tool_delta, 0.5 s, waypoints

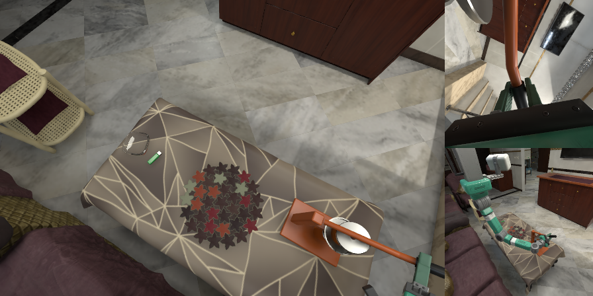R 508 558 -87, 50 -2 87, -53 -79 29, 26. Base. Camera 882, 0 93 36, 100 0 0

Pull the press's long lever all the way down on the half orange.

R514458500502501520474 B500500500
